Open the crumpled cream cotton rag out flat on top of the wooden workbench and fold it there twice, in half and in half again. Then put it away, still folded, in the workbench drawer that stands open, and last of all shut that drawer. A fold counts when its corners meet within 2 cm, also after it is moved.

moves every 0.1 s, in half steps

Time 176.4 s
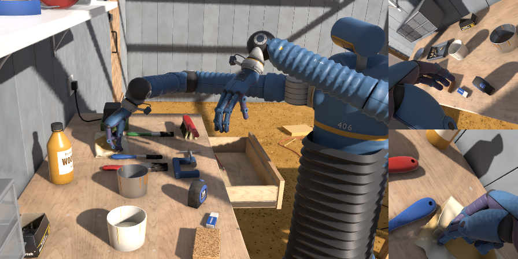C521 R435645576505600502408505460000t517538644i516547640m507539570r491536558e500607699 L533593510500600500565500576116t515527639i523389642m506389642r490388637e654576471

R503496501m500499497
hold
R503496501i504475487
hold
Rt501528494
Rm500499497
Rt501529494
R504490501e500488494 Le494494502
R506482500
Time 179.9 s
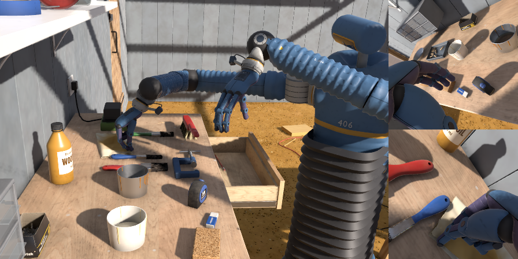C521 R446644575505600502408505460000t517536644i515547640m506536570r491534560e501605701 L533593510500600500565500576116t515527639i523389642m506389642r490388637e654575472

R505492503t498496500i500505502m500498510r500497510
R504478499t498494500i500506502
R503458501t498494500i499506501
R501440516i500505500m500500503
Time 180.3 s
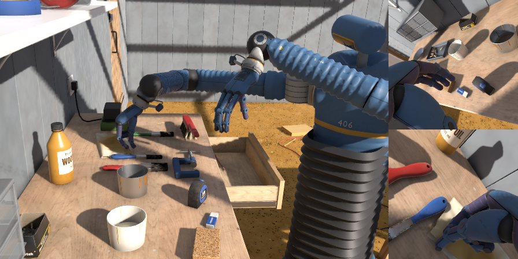C521 R446640575505600502408505460001t516529644i515555642m506534577r491531570e501604701 L533593510500600500565500576116t515527639i523389642m506389642r490388637e654575472

R500430538i500503500m500500503e507480521
R498436566m500500503
R495448588499500503500t499499499
R492458599m500500504
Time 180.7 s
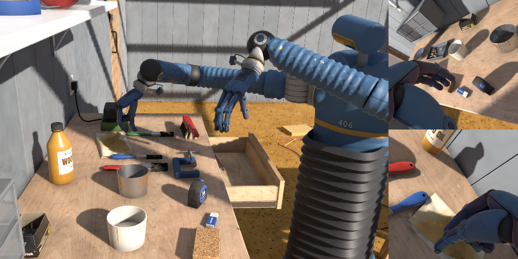C521 R445628588504600502408504461005t516526644i515558642m506534578r491531570e505601711 L533593510500600500565500576116t515527639i523389642m506389642r490388637e654575472

R493458601499500503500
R493458601499500503500
R495460601499500504500t499497499m500501502
R494460599m500501502
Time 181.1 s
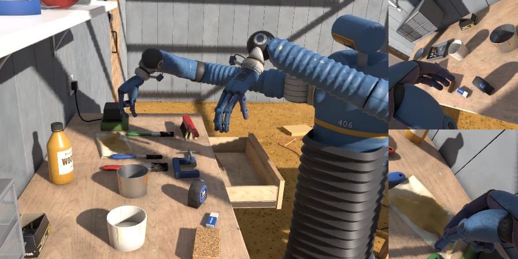C521 R442620609501600501408501460003t517528644i515558642m506534580r491531570e513599728 L533593510500600500565500576116t515527639i523389642m506389642r490388637e654575471

R494462592499500503500
R496468573
R497478549
R499488523
